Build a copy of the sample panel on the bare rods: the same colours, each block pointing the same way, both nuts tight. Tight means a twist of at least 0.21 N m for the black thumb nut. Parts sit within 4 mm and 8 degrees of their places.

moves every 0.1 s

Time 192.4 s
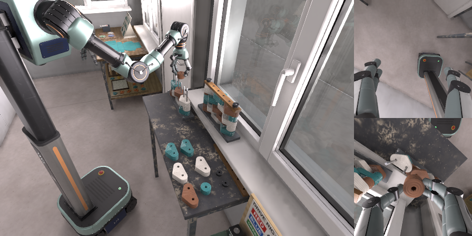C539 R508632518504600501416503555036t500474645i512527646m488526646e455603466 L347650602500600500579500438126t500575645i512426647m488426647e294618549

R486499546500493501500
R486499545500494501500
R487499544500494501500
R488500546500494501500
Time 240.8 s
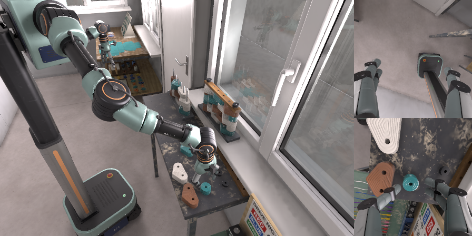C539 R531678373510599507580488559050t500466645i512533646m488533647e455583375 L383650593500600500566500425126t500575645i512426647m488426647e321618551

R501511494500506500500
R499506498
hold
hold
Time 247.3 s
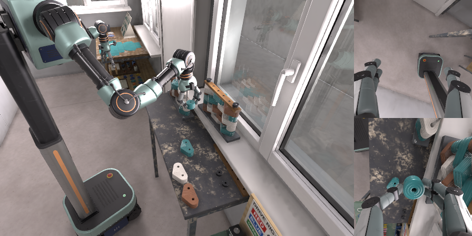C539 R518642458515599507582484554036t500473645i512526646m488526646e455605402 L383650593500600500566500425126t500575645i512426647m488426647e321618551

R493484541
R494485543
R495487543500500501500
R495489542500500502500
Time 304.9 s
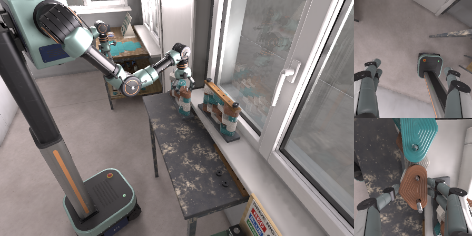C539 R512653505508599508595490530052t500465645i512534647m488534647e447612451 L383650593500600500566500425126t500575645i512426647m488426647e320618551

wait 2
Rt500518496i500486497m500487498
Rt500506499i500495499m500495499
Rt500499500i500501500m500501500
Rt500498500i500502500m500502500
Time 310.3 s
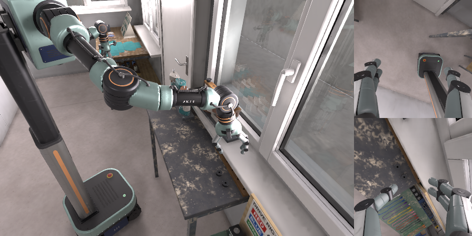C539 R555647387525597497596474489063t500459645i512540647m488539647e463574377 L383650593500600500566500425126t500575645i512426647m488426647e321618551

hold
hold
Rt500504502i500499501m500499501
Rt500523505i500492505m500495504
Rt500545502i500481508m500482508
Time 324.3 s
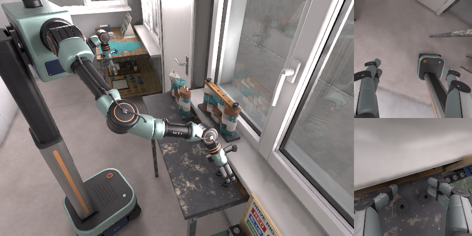C539 R558686388549586485505480402062t500459645i512539647m488539647e456606385 L383664593500600500566500425126t500575645i512426647m488426647e321632551

R495489497498497502500t500490501i500511500m500511500
R493486497497494504500t500482500i500519500m500519500
R492486496497491505500t500475500i500524500m500524500
R491487495496488507500t500475499i500526499m500526499
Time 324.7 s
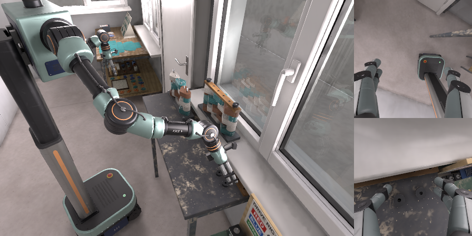C539 R556681386545588486514477404098t500442646i512557647m488557647e456602381 L383664593500600500566500425126t500575645i512426647m488426647e321632551

R491488494495486508500t500482499
R491489495495485508500t500492499
R491490495495484508500i500502500m500502500
R491491495495484507500
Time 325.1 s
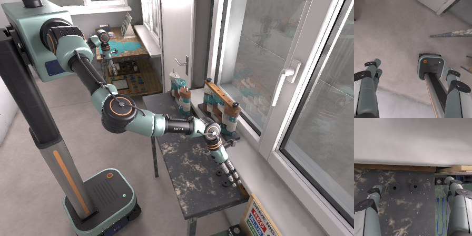C539 R553677384538592488537473411126t500425645i512574646m488574646e457596377 L383664593500600500566500425126t500575645i512426647m488426647e321632551

R491491494496484507500
R492493495496484507500
R492494496496484507500
R493494496497484507500
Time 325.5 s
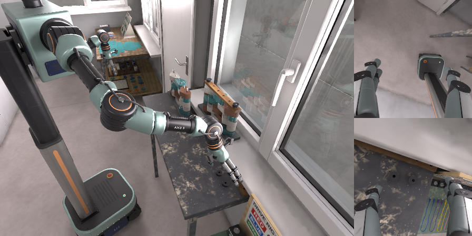C539 R550675382531595490560473425126t500425645i512574647m488574647e458592375 L383664593500600500566500425126t500575645i512426647m488426647e321632551

R493494496497484507500
R493494496497483507500
R492495496497483506500
R492496496497483506500
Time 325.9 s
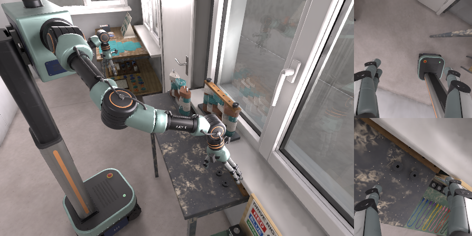C539 R547673380524597493579476443126t500425645i512574647m488574647e459589374 L383664593500600500566500425126t500575645i512426647m488426647e321632551

R492496496498483506500
R493496496498483506500
R493497495498483506500
R494497496499483506500
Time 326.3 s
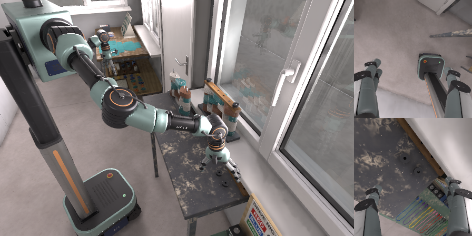C539 R544672378517598494592482465126t500425645i512574647m488574647e460589375 L383664593500600500566500425126t500575645i512426647m488426647e321632551

R494496497499483505500
R494497497499482505500
R493497496499482505500
R494498497500483505500
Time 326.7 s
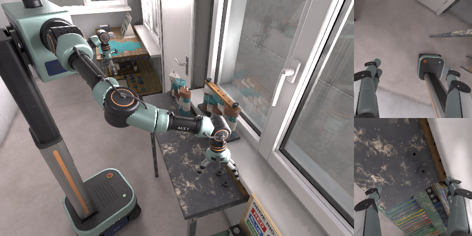C539 R543672377510599497599490490126t500425645i512574647m488574647e461589376 L383664593500600500566500425126t500575645i512426647m488426647e321632551

R494498497500483505500
R494498497500483504500
R494498496500483504500
R494498497500485504500
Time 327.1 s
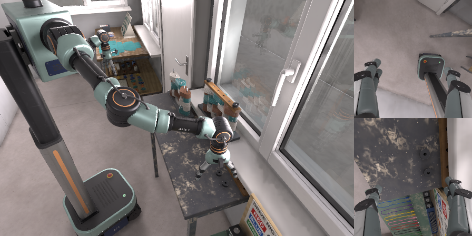C539 R541671375504600499599496515126t500425645i512574647m488574647e462590378 L383664593500600500566500425126t500575645i512426647m488426647e321632551

R495499498500487503500
R496499498500490502500
R497499499500494502500
R498498500500497501500
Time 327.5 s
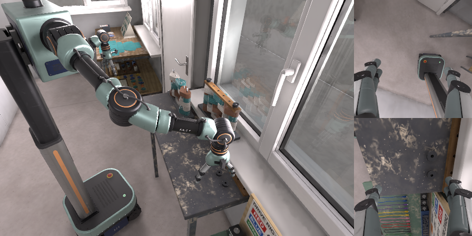C539 R539672375500600499595500530126t500425645i512574647m488574647e463591379 L383664593500600500566500425126t500575645i512426647m488426647e321632551

hold
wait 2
Rt500499499i500501499m500501499
Rt500491496i500509496m500509496
Rt500482488i500519489m500519489
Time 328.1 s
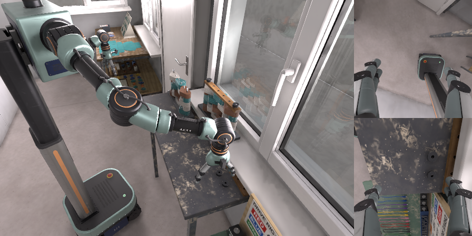C539 R539671375500600499595500531126t500422644i512577645m488576645e463591379 L383664593500600500566500425126t500575645i512426647m488426647e321632551

Rt500478484i500524485m500524485
Rt500482485i500520486m500520486
hold
hold
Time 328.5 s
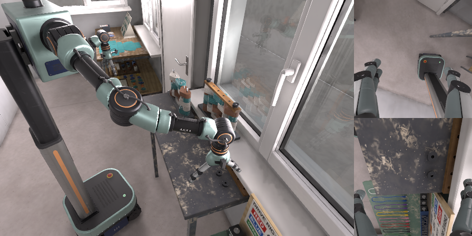C539 R539671375500600499595500531126t500400627i512601630m488601630e463591379 L383664593500600500566500425126t500575645i512426647m488426647e321632551

hold
Ri500500499
R498501500 L499502500
R498507500e500509500 L499508500e501509500
R498516500e500518500 L498517500e501518500
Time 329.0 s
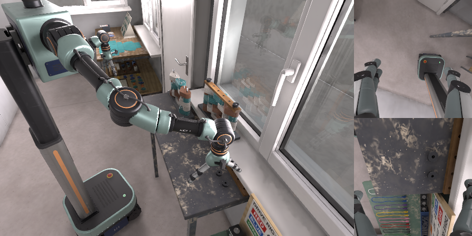C539 R539673374500600499595500531126t500398626i512600630m488602629e463593380 L383665593500600500566500425126t500575645i512426647m488426647e321633551

R499522500e501524502 L498523500e500523500
R499524500e501525503 L499525500e500522499
R499523501e501524503 L499525500e501522499
R499517501e500520499 L498518500e501520501
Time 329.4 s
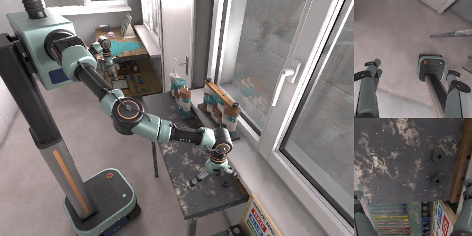C539 R540683375500600499595500531126t500398626i512600630m488602629e463603380 L383676593500600500566500425126t500575645i512426647m488426647e321643550

R498510500e499513497 L498510500e501516503
hold
hold
hold
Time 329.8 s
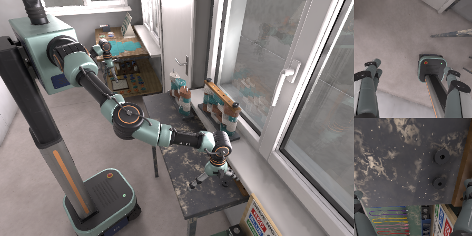C539 R539686374500600499595500531126t500398626i512600630m488602629e463606379 L383678593500600500566500425126t500575645i512426647m488426647e321647551

hold
hold
R499499499
R500501497
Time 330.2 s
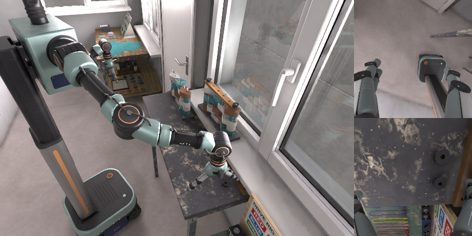C539 R540686374500600499595500531126t500398626i512600630m488602629e463606380 L383678593500600500566500425126t500575645i512426647m488426647e321647551

R500502496
R501502496
R501502496
R501502497
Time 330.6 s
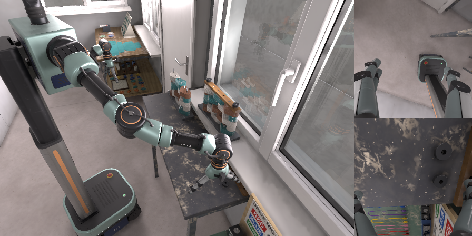C539 R540688373500600499595500531126t500398626i512600630m488602629e464608382 L383678593500600500566500425126t500575645i512426647m488426647e321647551

R501502497
R501502496
R501503496
R502502496
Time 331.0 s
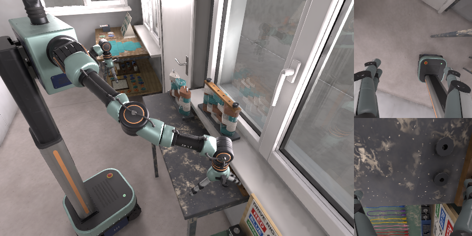C539 R542690371500600499595500531126t500398626i512600630m488602629e466609386 L383678593500600500566500425126t500575645i512426647m488426647e321647551

R502502497
hold
hold
hold
hold
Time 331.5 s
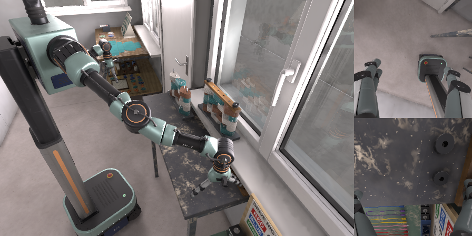C539 R542690370500600499595500531126t500398626i512600630m488602629e468609388 L383678593500600500566500425126t500575645i512426647m488426647e321647551

R499499500501499500500
R499500501
R499501501
R499501500
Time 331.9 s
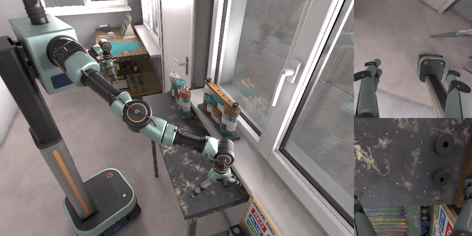C539 R543691370500600500595500532126t500398626i512600630m488602629e469609390 L383679593500600500566500425126t500575645i512426647m488426647e321647551

R499500500
hold
Ri500503498
hold
hold
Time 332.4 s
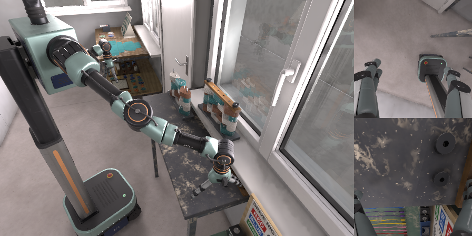C539 R543691370500600500595500532126t500398626i512603628m488602629e469609390 L383678593500600500566500425126t500575645i512426647m488426647e321647551

R499499501
R499500501
hold
R498501500
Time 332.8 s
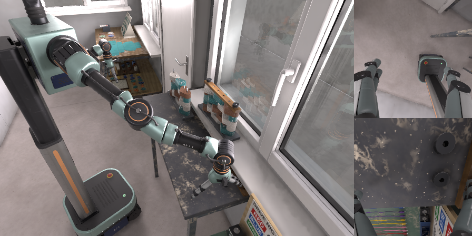C539 R543692370500600500595500532126t500398626i512603628m488603629e470609391 L383679593500600500566500425126t500575645i512426647m488426647e321647551

R498501500
R498501500i500499500m500499500
hold
hold
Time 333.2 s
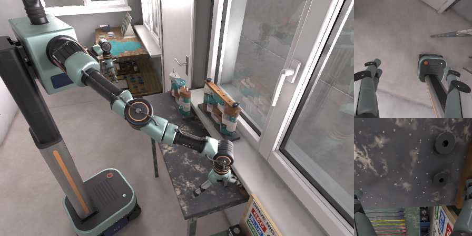C539 R543692370501600500595499532126t500398626i512601629m488601629e470609392 L383679593500600500566500425126t500575645i512426647m488426647e321647551

hold
Rm500501499
Ri500502499
Ri500502498
Rm500502499
Ri500501499m500502499
Rm500501499
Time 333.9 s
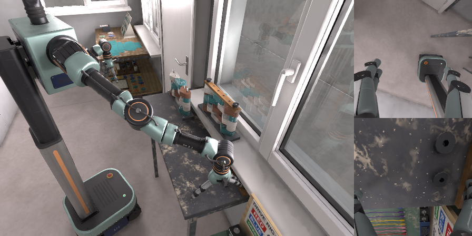C539 R543692370501600501595499532126t500398626i512602629m488602629e470609391 L383679593500600500566500425126t500575645i512426647m488426647e321647551

Ri500502499
hold
R497500502
R497500503i500500499
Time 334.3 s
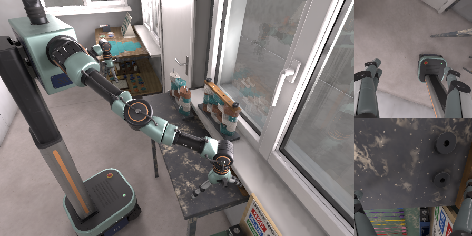C539 R543692370501600500595499532126t500398626i512603628m488603628e470609391 L383679593500600500566500425126t500575645i512426647m488426647e321647551

R496500505
R494500507
R493500509
R491500510
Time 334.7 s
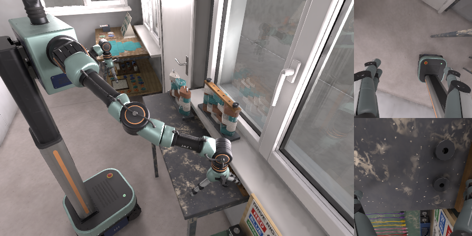C539 R542692373501600500595499531126t500398626i512602629m488603628e467610388 L383679593500600500566500425126t500575645i512426647m488426647e321647551

R490500511
R490500512
R490500514
R490500514
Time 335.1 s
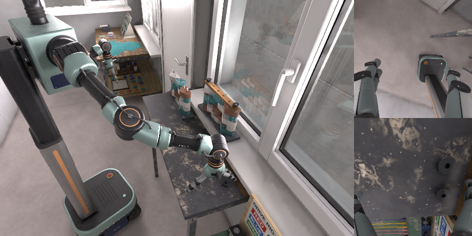C539 R539692378501600500595499531126t500398626i512601630m488603628e463610382 L383678593500600500566500425126t500575645i512426647m488426647e321647551

R492499512
R493499510i500502498m500500499
R495499507i500502499m500500499
R496498503500500500500m500501500
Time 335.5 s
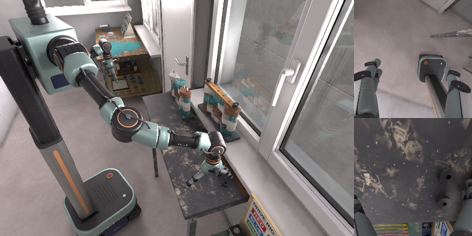C539 R537693382500600500595500531126t500398626i512602629m488599631e461610380 L383678593500600500566500425126t500575645i512426647m488426647e321647551

Rm500503498
hold
hold
R499497499
R499495498
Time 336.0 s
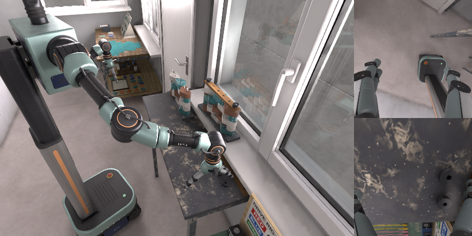C539 R536692382500600500595500531126t500398626i512603629m488602629e461609379 L383678593500600500566500425126t500575645i512426647m488426647e321647551

R500494494
R503494491
R505496487
R507498485
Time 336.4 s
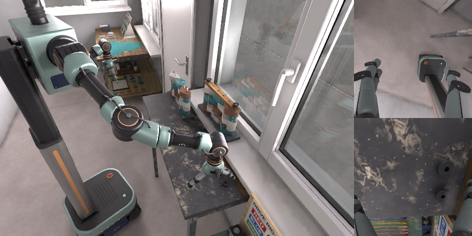C539 R538691378500600500595500531126t500398626i512603629m488602629e462609380 L383678593500600500566500425126t500575645i512426647m488426647e321647551

R507499484
R507499485
R506499487
R505499491
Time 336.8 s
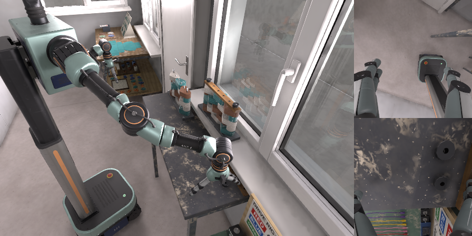C539 R542691372500600500595500531126t500398626i512603629m488602629e467609387 L383678593500600500566500425126t500575645i512426647m488426647e321647551

R502500495
hold
hold
hold
R499498500
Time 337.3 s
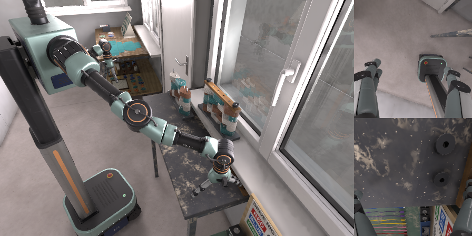C539 R543691371500600500595500531126t500398626i512603629m488602629e469609390 L383678593500600500566500425126t500575645i512426647m488426647e321647551

R500498500
hold
R500499501
R500499501
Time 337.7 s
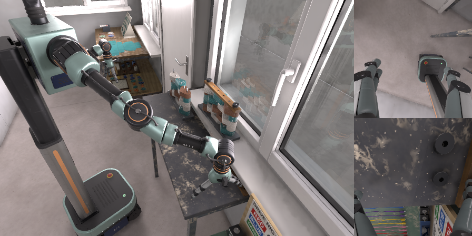C539 R543691370500600500595500531126t500398626i512602629m488602629e470609391 L383679593500600500566500425126t500575645i512426647m488426647e321647551

R500498501
Ri500501498
hold
Rm500502498
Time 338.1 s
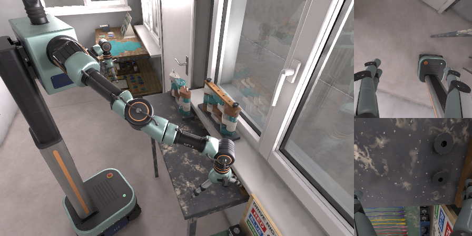C539 R543691371500600500595500531126t500398626i512601630m488601630e470609392 L383678593500600500566500425126t500575645i512426647m488426647e321647551

R497496498500502500500
R494493497500504500500
R493490497500507500500i500503498m500503497
R493487497500510500500m500501499
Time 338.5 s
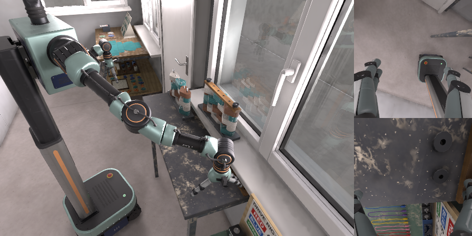C539 R542689370500600500597500526126t500398626i512601630m488602629e467608387 L383679593500600500566500425126t500575645i512426647m488426647e321647551

R494485499500513500500
R495484501500514500500m500501499
R498485502501515500500
R500486502501516500500
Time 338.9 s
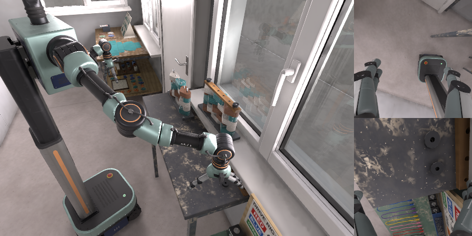C539 R541684370500600500600500509126t500398626i512603628m488601629e465605381 L383678593500600500566500425126t500575645i512426647m488426647e321647551

R501487503500516500500
R501488503500515500500
R501489503500515500500
R503490503500516500500
